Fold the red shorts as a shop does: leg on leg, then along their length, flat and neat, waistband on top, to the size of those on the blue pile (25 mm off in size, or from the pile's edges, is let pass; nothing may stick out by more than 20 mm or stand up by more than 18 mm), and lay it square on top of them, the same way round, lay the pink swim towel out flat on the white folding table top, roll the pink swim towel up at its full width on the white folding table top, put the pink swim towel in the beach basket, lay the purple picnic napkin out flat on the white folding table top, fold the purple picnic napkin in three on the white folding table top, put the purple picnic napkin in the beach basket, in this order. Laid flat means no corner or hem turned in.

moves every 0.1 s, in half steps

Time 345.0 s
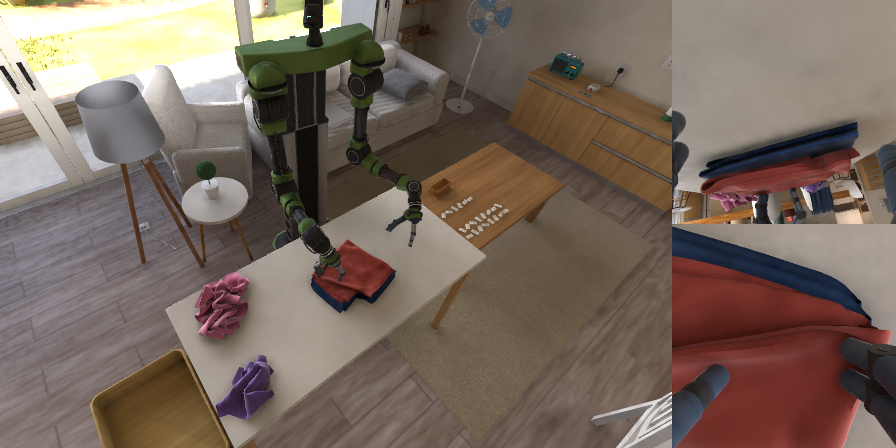C548 R513817465502600499407502536076t500453646i512546647m488545647e463774551 L596821524454571447555476420126t500575646i512426646m488426646e550777626

R502476503
R500474500
R486458483501504502500
R471442460501508502500
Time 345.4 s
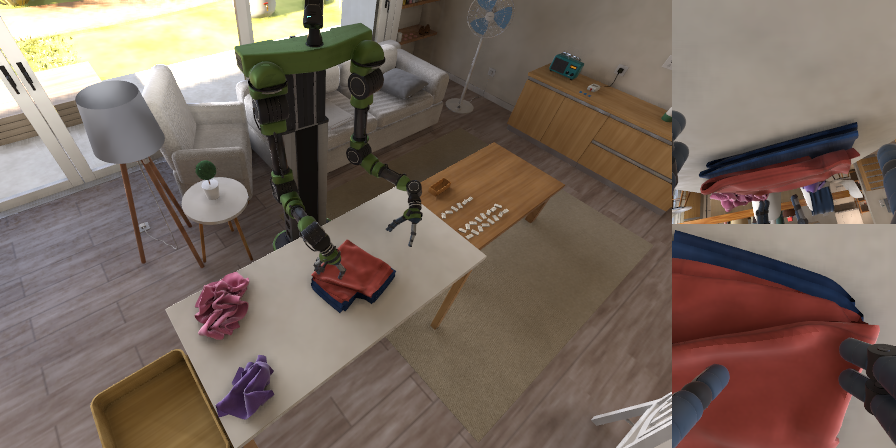C548 R512813464502600499407502536076t500453646i512546647m488545647e464774550 L596821524454571447555476420126t500575646i512426646m488426646e550777626

R460428443501510502500
R456424438501512502500
R454422435501512502500
R454420435500512503500
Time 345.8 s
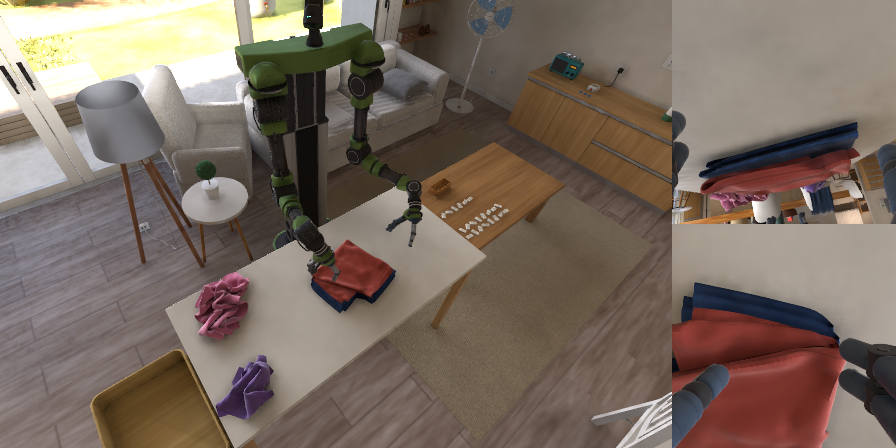C548 R505801454501600500409501542076t500453646i512546647m488545647e465772542 L596821524454571447555476420126t500575646i512426646m488426646e550777626

R454420435500512503500
R454420435500512503500
R454420435501514502500
R456426438501512502500
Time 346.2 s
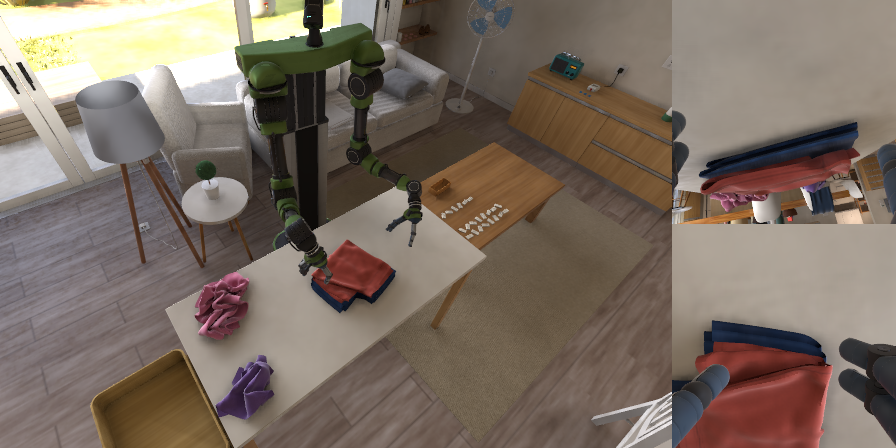C548 R498790444500600500412500547076t500453646i512546647m488545647e466767530 L596821524454571447555476420126t500575646i512426646m488426646e550777626

R468446456
R484470477498504501500
R495488494498502501500
hold
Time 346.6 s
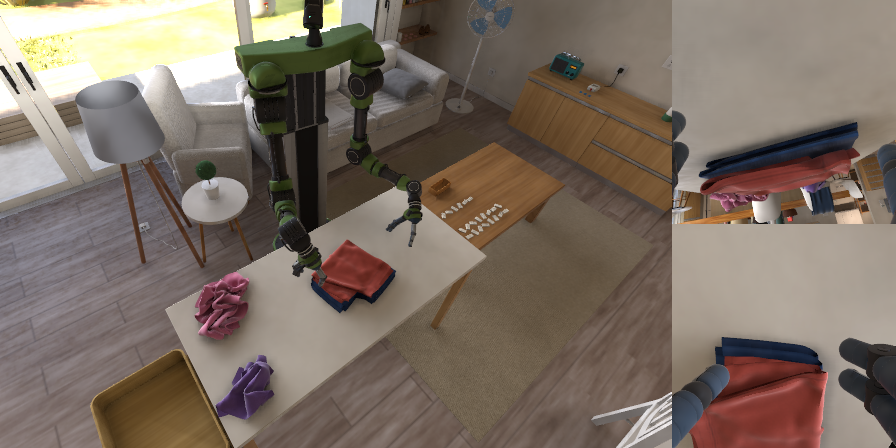C548 R493781437500600500414500551076t500453646i512546647m488545647e465764524 L596821524454571447555476420126t500575646i512426646m488426646e550777626

hold
hold
R467500490492502503500t500491500i500509500m500509500 L500472500499512493500
R430498479487504506500t500483500i500517500m500518500 L499440498499522483500
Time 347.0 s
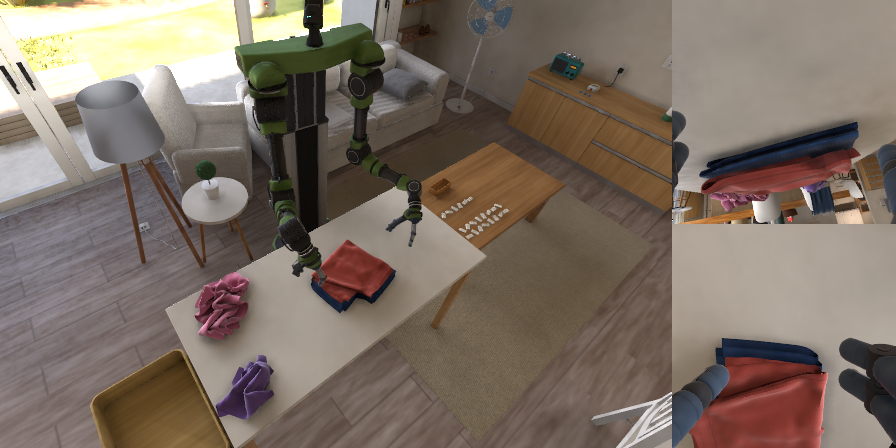C548 R492781437500600499414500552078t500452646i512547647m488547647e465764524 L596820524454571448554476419126t500575646i512426646m488426646e550777626

R395494471479506509500t500476500i500524500m500525500 L499412498499530476500
R382490471477506510500i500520499m500520500 L495406504500532474500
R381488475477506513500t500487499i500513499m500513499 L496408511502532473500
R380488480477506513500 L497412515502532473500
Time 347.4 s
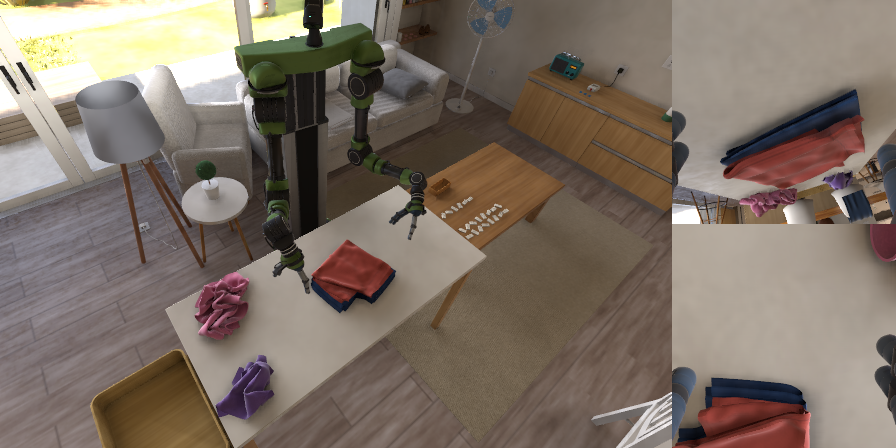C548 R474780431495599488416502554126t500428646i512572647m488572647e459765526 L595806524456578455536469412126t500575646i512426646m488426646e552777624

R380488483478506515500 L498414520503530472500
R379486486478508515500 L497414525505528471500
R380486490480508516500 L496416531506526472500
R379484496481508518500 L494418535508526471500
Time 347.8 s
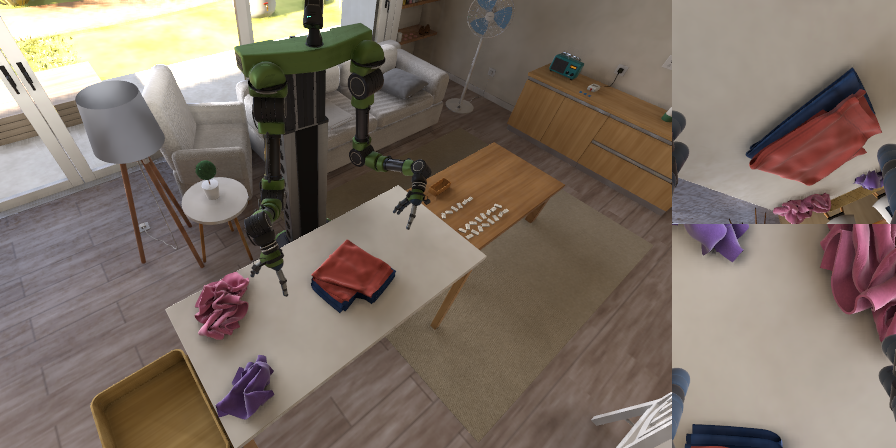C548 R455778428487596476418503557126t500425645i512574647m488574647e454767529 L594791528463585463516467407126t500575646i512426646m488426646e554777622

R379482501481508518500 L494424538508524471500
R378482507482508519500 L494426541509522470500
R379482511482508519500 L495428545510520471500
R380480516482508522500 L496428547510518471500
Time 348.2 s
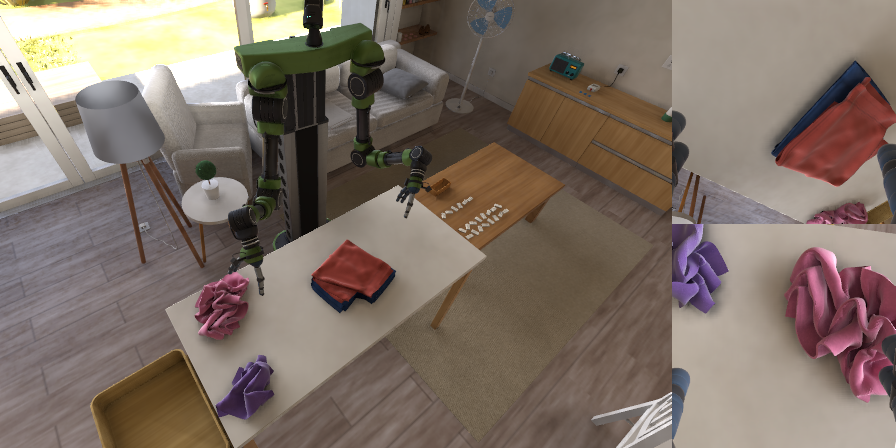C548 R434775428476592468421501561126t500425645i512574647m488574647e449768532 L593779534474592471499470405126t500575646i512426646m488426646e556776620

R381476520482508522500 L495432552510516471500
R383476526485508522500 L495434555512514470500
R385476529486508524500 L493438559512514470500
R392476531487508523500 L495442558513512472500
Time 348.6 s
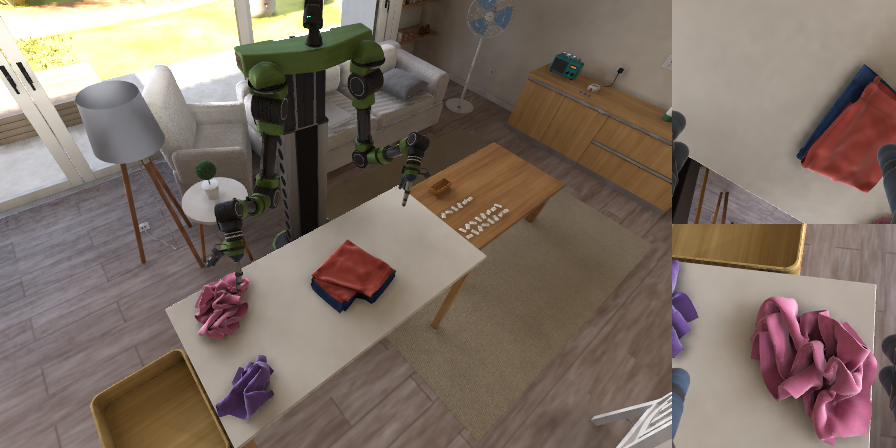C548 R415771431464585461423497564126t500425645i512574647m488574647e445770536 L592768542488597478486477404126t500575646i512426646m488426646e558776619

R423484525491508517500 L496460544510508480500
hold
R486496508
hold
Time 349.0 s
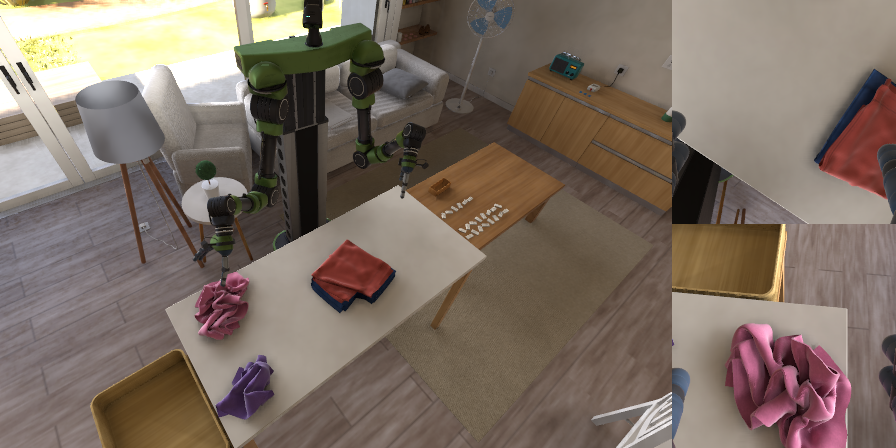C548 R404769434457580459426495567126t500425645i512574647m488574647e443771539 L592762548497598482481482403126t500575646i512426646m488426646e559776618

L505502503
hold
R489510499502500496500t500509500i500492500m500491500
R463530491506504488500t500512500i500488500m500488500
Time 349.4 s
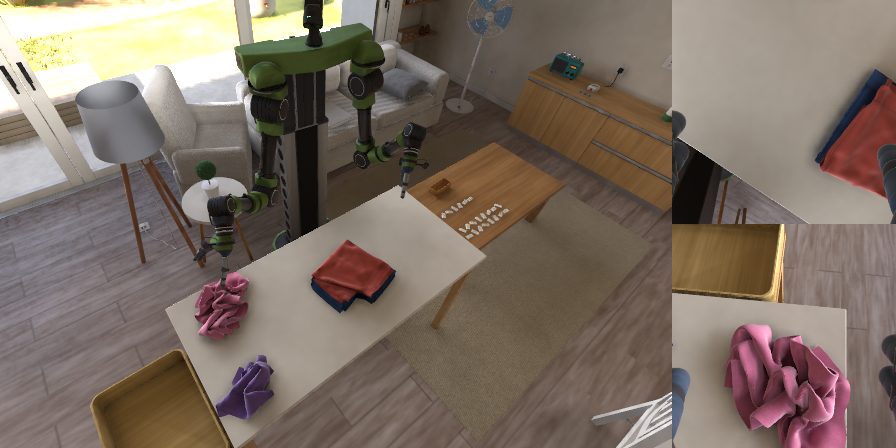C548 R404769434457580459426495567126t500426646i512572647m488572647e443770539 L592762548496598482481482403126t500575646i512426646m488426646e559776617

R438548486510508480500t500512500i500489500m500488500
R422558482511510476500t500506500i500497500m500498500
R417562482511510476500t500509502i500494501m500493501
R415562480511510476500t500503500i500498500m500497500
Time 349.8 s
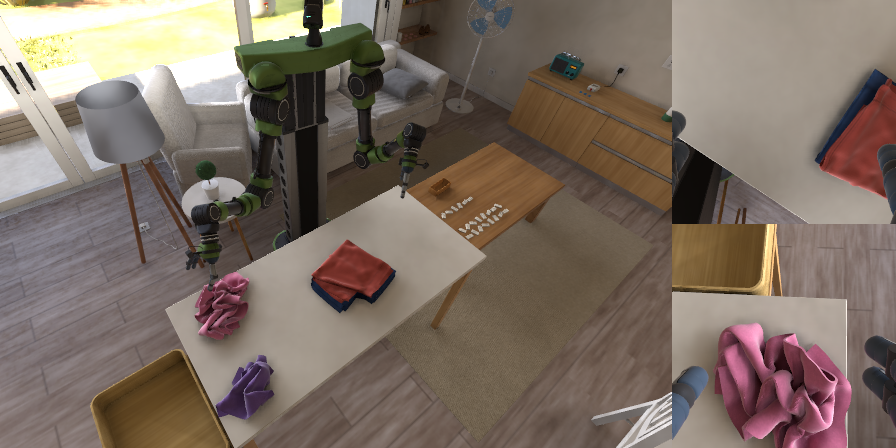C548 R393778431465587466429499570106t500439646i512562647m488562647e437768534 L592762548496598482481482403126t500575646i512426646m488426646e560776617

R417562482510510474500i500497499
R418560480512510473500i500501499
R420562482512510473500t500514501i500489501m500489501
R417562482513510474500t500500499i500499500m500500499
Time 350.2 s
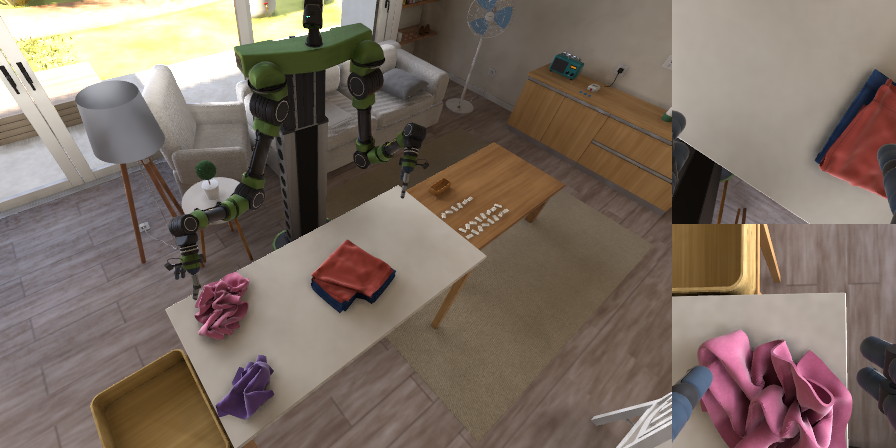C548 R380788427477594474433505574098t500443646i512558647m488557647e428762528 L592762548496598482481482403126t500575646i512426646m488426646e560776617

R432552488510508480500t500508501i500493501m500494501
R457530493t500493499i500504499m500505499
hold
hold
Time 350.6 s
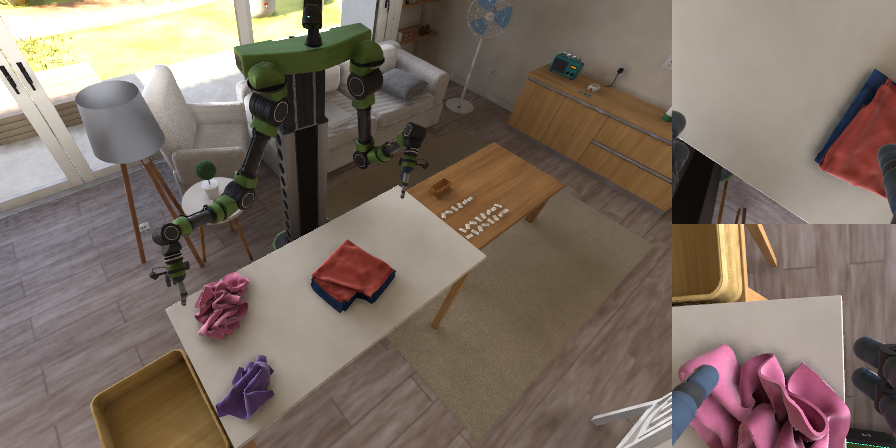C548 R371795425485596478436507577095t500444646i512556647m488556647e421757523 L592762548496598482481482403126t500575646i512426646m488426646e560776617

hold
R502500503500500500500
hold
hold
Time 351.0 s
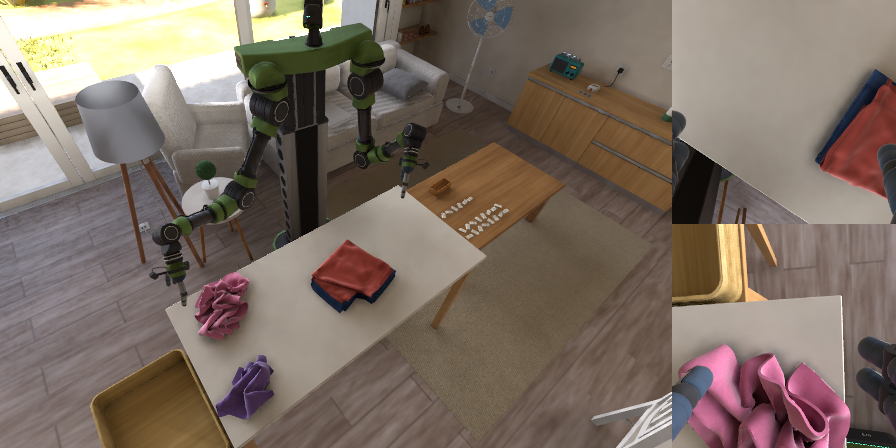C548 R371795425485597479436507577099t500441646i512558647m488558647e421757523 L592762548496598482481482403126t500575646i512426646m488426646e560776617

R504520512503494498500t500504500i500496500m500496500
R507542522506488495500t500511500i500488500m500488500
R509560531509484493500t500511500i500488500m500488500
R510568533509482493500t500511500i500488500m500488500
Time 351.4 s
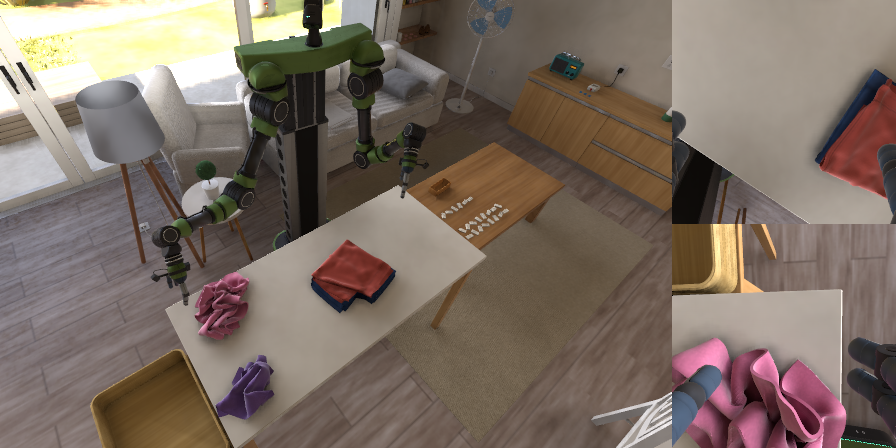C548 R371800427488597481433506574082t500449646i512549647m488549647e421757524 L592762548496598482481482403126t500575646i512426646m488426646e560776617

R510568535511482491500t500511500i500488500m500488500
R507566535509482493500t500512500i500488500m500488500
R506562533509482493500t500512500i500488500m500488500
R504556528506482495500t500512500i500489500m500489500
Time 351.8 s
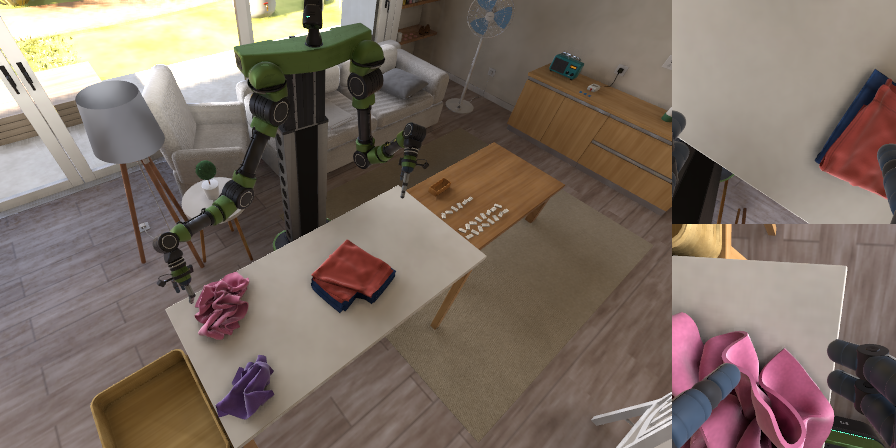C548 R372812433494599486426505567056t500462646i512536647m488536647e419757524 L592762548496598482481482403126t500575646i512426646m488426646e560776617

R503544520503486498500t500504499i500496500m500496500
R506532513t500515496i500488498m500488498
R508522507t500504499i500497499m500497499
R508516504t500514497i500489498m500489498
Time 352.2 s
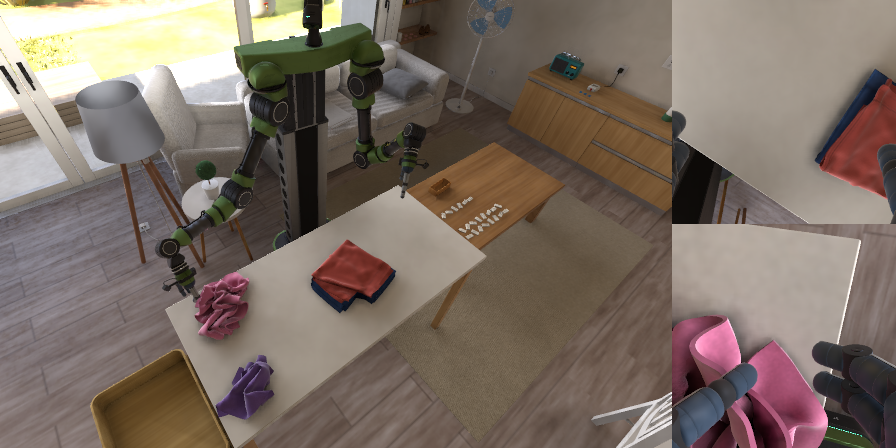C548 R374821436498599489422505563034t500475644i512526646m488526646e419756524 L592762548496598482481482403126t500575646i512426646m488426646e560776617

R508516501t500496502i500502501m500502501
R507516499m500503501
R507516499
R506512498
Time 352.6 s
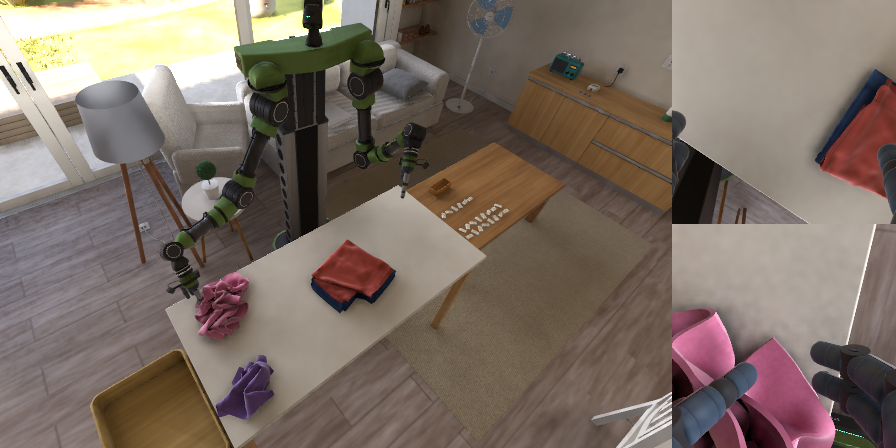C548 R376827437498599489422505563038t500472645i512527646m488527646e419757525 L592762548496598482481482403126t500575646i512426646m488426646e560776617

R503502498
hold
hold
hold
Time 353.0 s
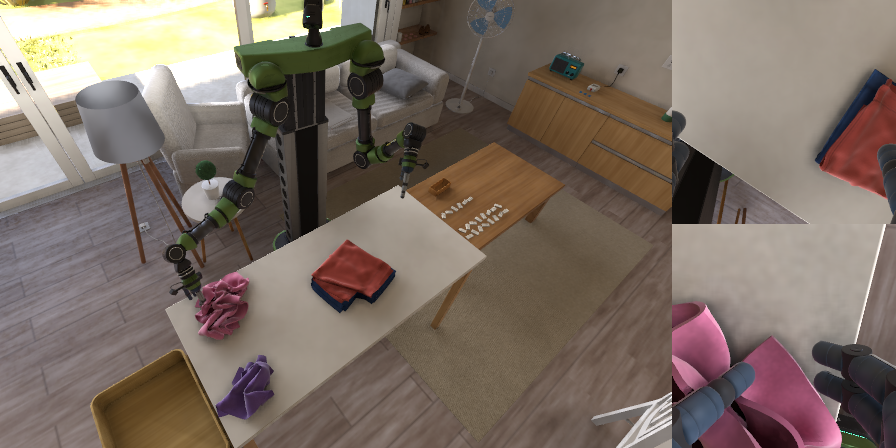C548 R377830438498599489422505563039t500471646i512528647m488528646e420758525 L592762548496598482481482403126t500575646i512426646m488426646e560776617

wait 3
R493474491
R490470490
R490470490
R490470490
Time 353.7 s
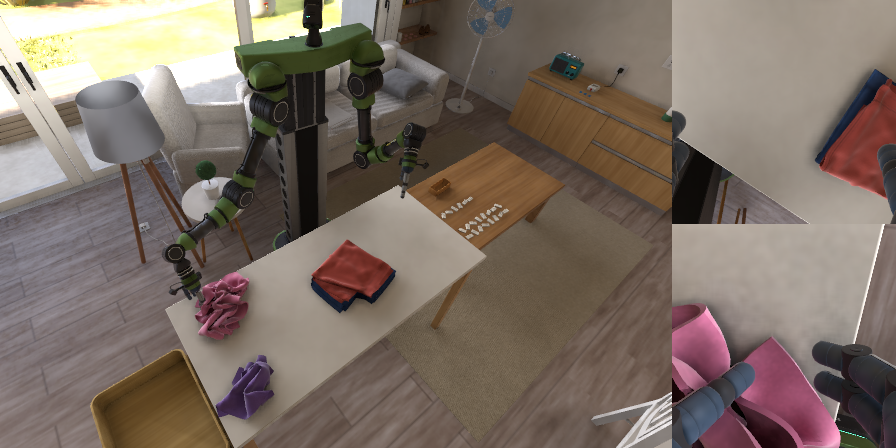C548 R376830438498599490422505563039t500471646i512528647m488528646e420757525 L592762548496598482481482403126t500575646i512426646m488426646e560776617

hold
hold
hold
R497478492
R497482492
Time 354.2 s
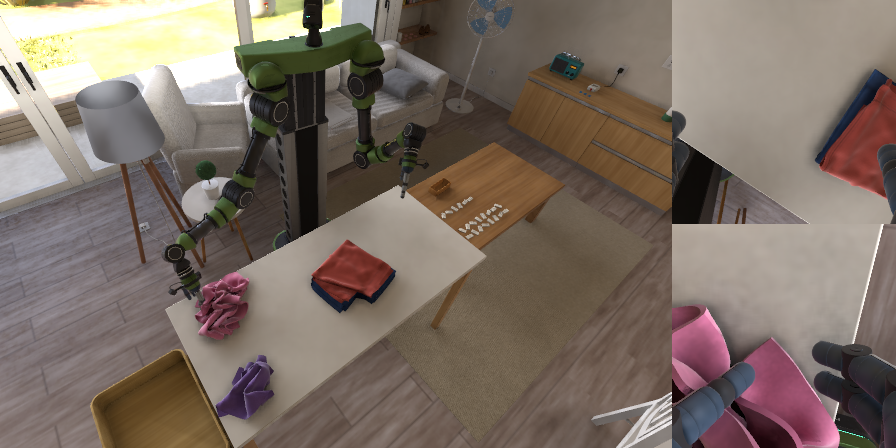C548 R376830437498599490422505563039t500471646i512528647m488528646e419757525 L592762548496598482481482403126t500575646i512426646m488426646e560776617

R498486494497500505500
R498488494
R499488493498500504500
R499486493
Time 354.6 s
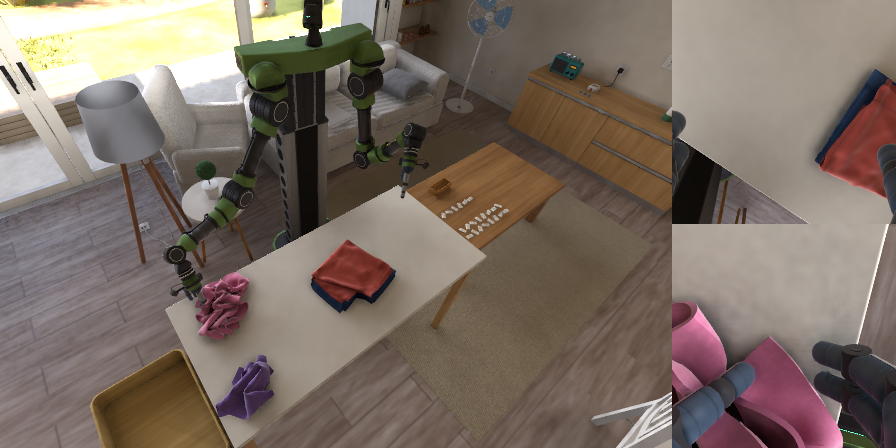C548 R377832438498600491422504563039t500471646i512528647m488528646e420757525 L592762548496598482481482403126t500575646i512426646m488426646e560776617

R497482492
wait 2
R493474491494500505500
hold
Rm500501501
Rt500505500i500495500m500496501
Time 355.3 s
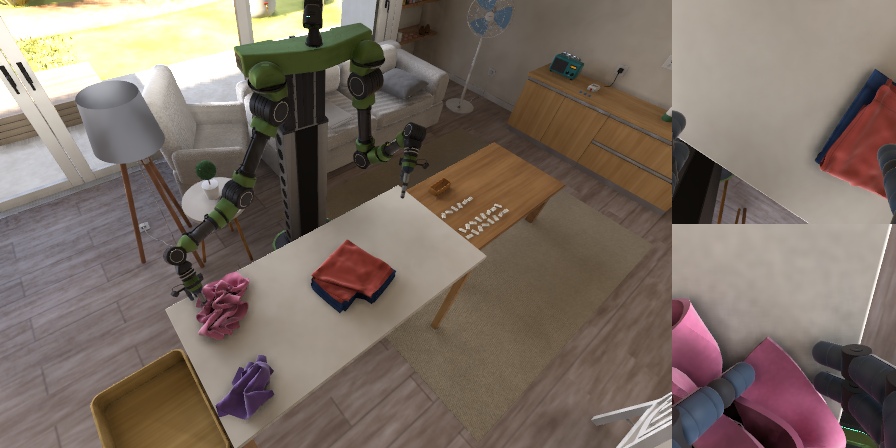C548 R377833438499600492423504563039t500471646i512528647m488527646e419757524 L592762548496598482481482403126t500575646i512426646m488426646e560776617

hold
Rt500505500i500495500m500495500
R493474488t500505500i500495500m500495500
Rt500505500i500495500m500494500
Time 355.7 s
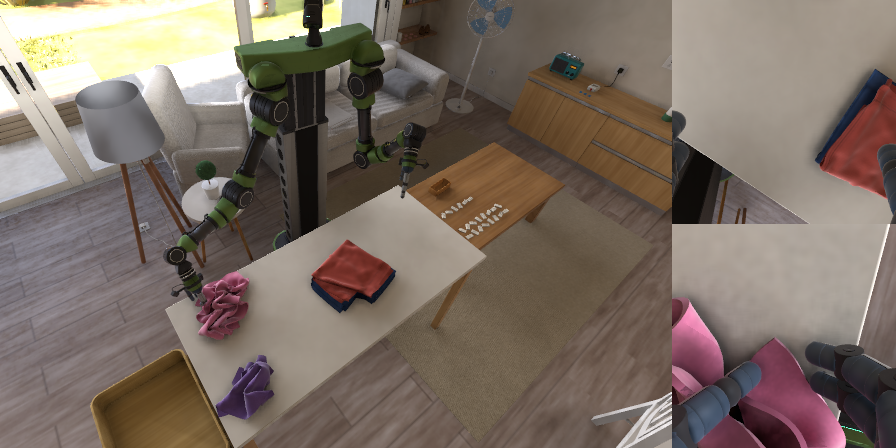C548 R377832439499600493422503563030t500476646i512522647m488524647e419757524 L592762548496598482481482403126t500575646i512426646m488426646e560776617

Rt500505500i500495500
Rt500505500i500495500m500495500
Rt500505500i500495500m500495500
Rt500505500i500495500m500495500
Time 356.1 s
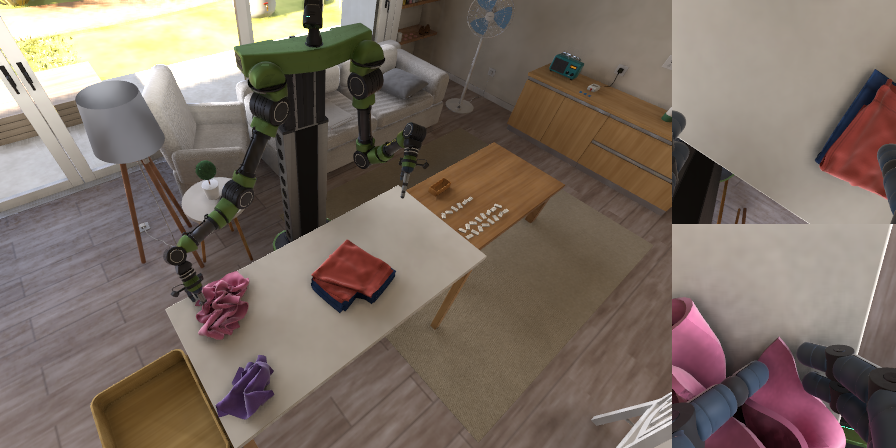C548 R378832438499600493422504563019t500481646i512517647m488519647e419757524 L592762548496598482481482403126t500575646i512426646m488426646e560776617

Rt500505500i500495500m500495500
Rt500505500i500495500m500495500
Rt500505500i500495500m500495500
Rt500505500i500495500m500495500
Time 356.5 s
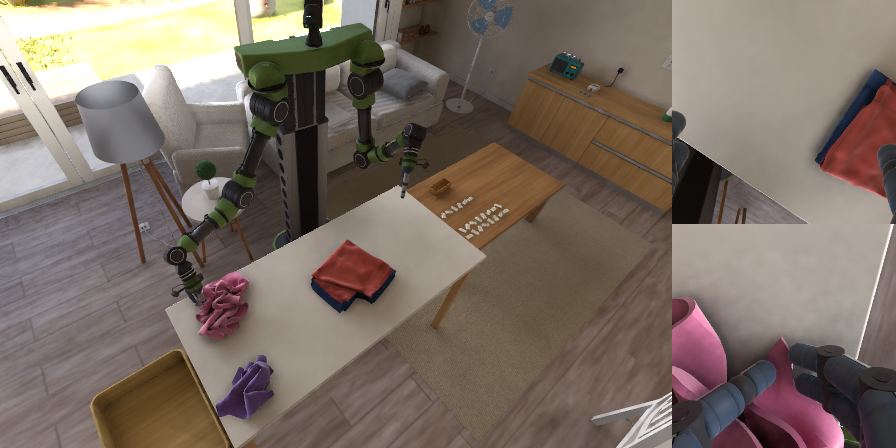C548 R378832438499600492422504563010t500486646i512512647m488515647e419757524 L592762548496598482481482403126t500575646i512426646m488426646e560776617

Rt500505500i500495500m500494500
Rt500505500i500494500m500494500
Rt500505500i500494500m500494500
Rt500505500i500494500m500494500
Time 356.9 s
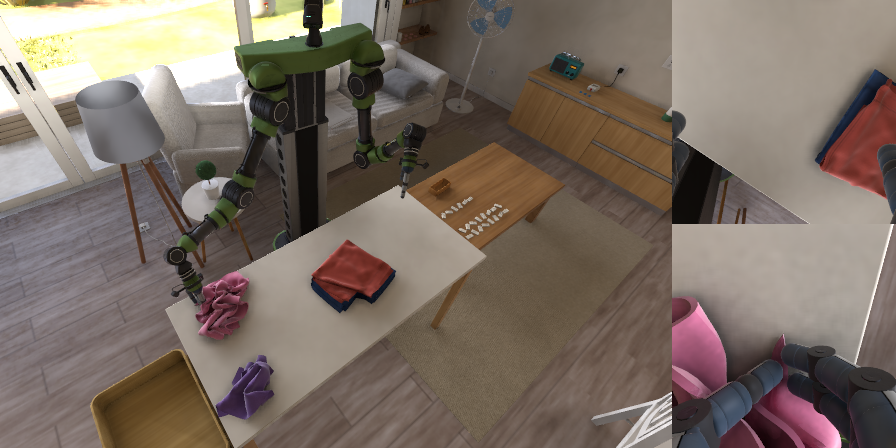C548 R378832438499600492422504563000t500491646i512506647m488508647e419757524 L592762548496598482481482403126t500575646i512426646m488426646e560776617

Rt500501499i500494499m500494499
Rm500493499
Rt500512494i500490495m500490495
Rt500524487i500482490m500482490
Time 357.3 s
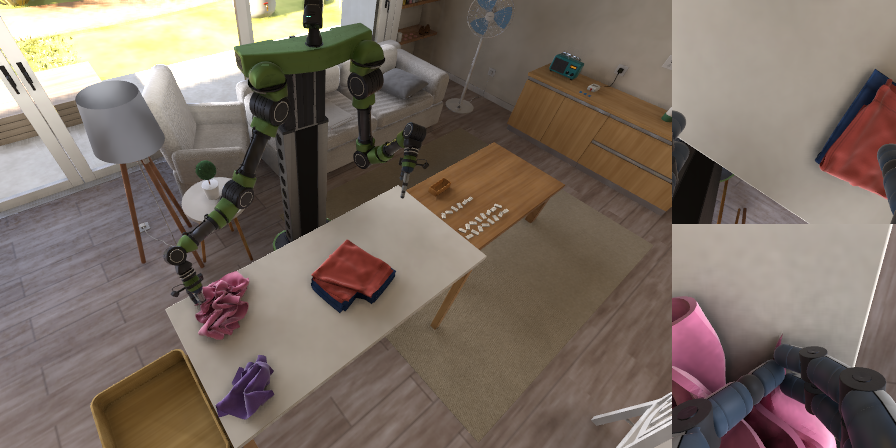C548 R378833438499600492422504563000t500492645i512502647m488503647e419757524 L592762548496598482481482403126t500575646i512426646m488426646e560776617

Rt500532479i500475484m500477484
Rt500529480m500478486
Rt500525483i500478486
Rm500482489
hold
R491468489t500518487i500484490m500484490
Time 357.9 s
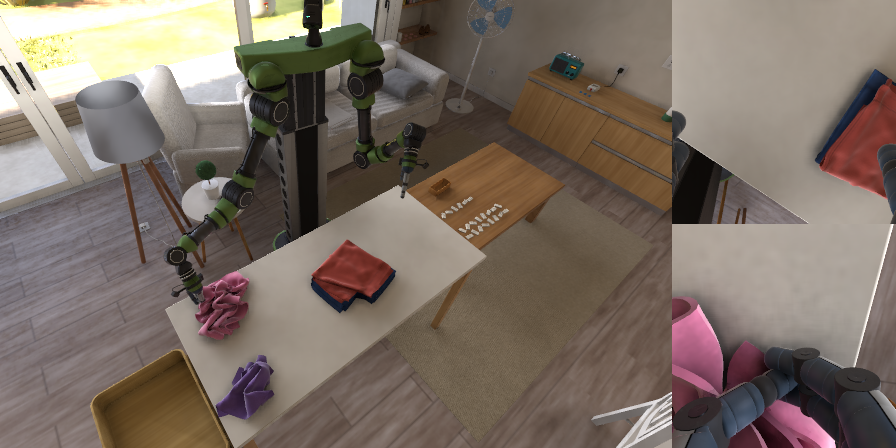C548 R378833438499600493422504563000t500502641i512496644m488498643e419757524 L592762548496598482481482403126t500575646i512426646m488426646e560776617

R490462487t500503496i500499497m500499497
R489456489t500481503i500521502m500519502
R489452489494500505500t500472505i500529503m500529503
R489450489t500473506
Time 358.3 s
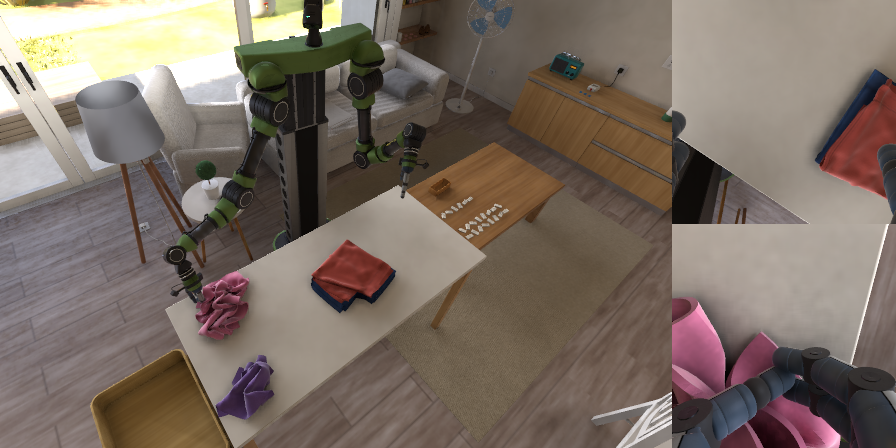C548 R377831438499600493422504563000t500492642i512508644m488510644e420757524 L592762548496598482481482403126t500575646i512426646m488426646e560776617

R489450489t500479504i500520502
R490454490495504504500t500491501
R493464495497516502500i500505500
R497474500497528500500
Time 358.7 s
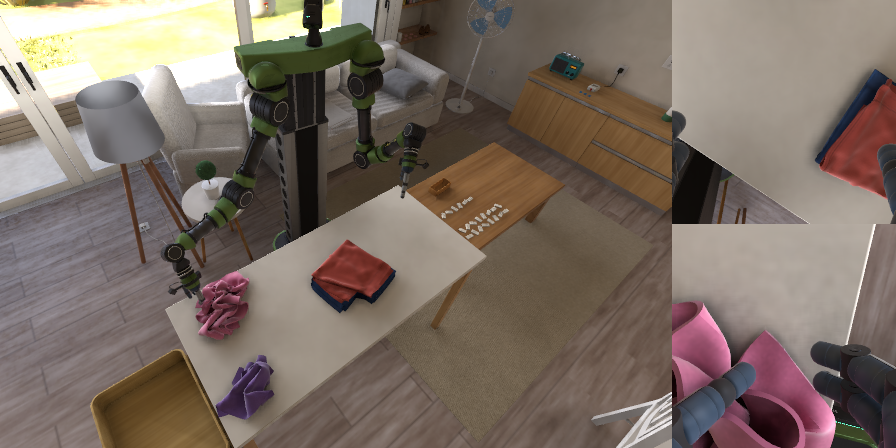C548 R376827438498600493424503565039t500471646i512527646m488527646e420757525 L592762548496598482481482403126t500575646i512426646m488426646e560776617

R498480501499538498500
R501486504499540498500
R502490506502542499500
R503494508502542499500
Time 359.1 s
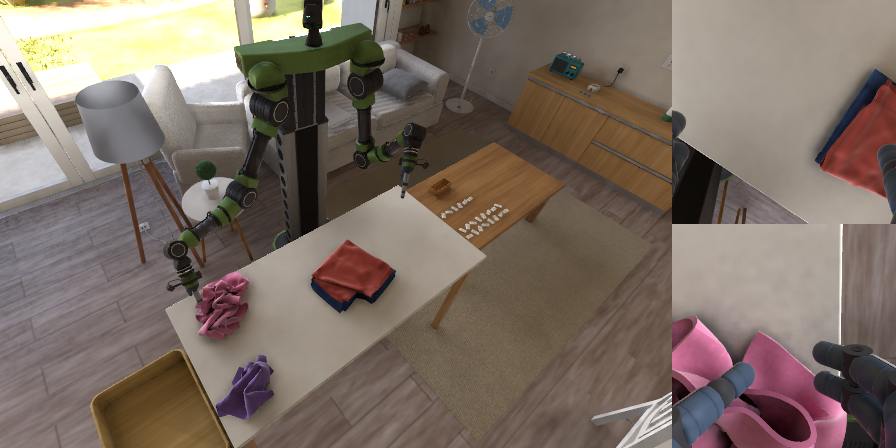C548 R376826439499600494440504580039t500471646i512528646m488528646e422760528 L592762548496598482481482403126t500575646i512426646m488426646e560776617

R503494508502542499500
R503494508502542499500
R502494509503542498500
R502496509503542498500
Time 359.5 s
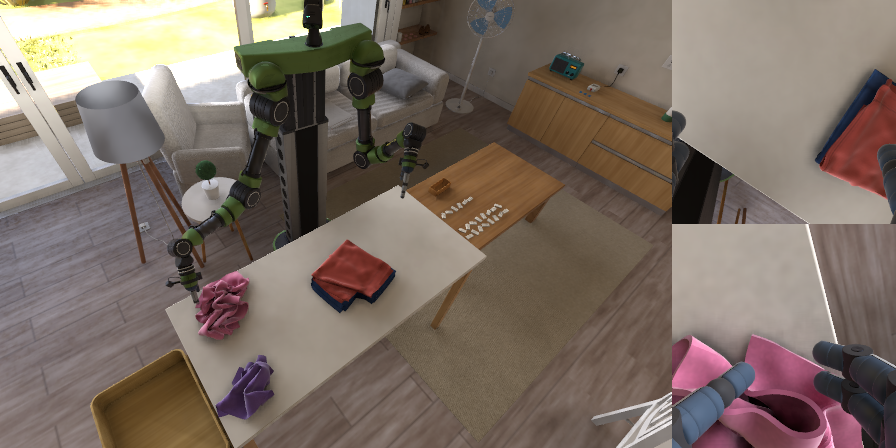C548 R377825439499600496460503592039t500471646i512528646m488528646e425763530 L592762548496598482481482403126t500575646i512426646m488426646e560776617

R503494508503542498500
R503496508502542499500
R503494508502540499500
R503494508502540499500
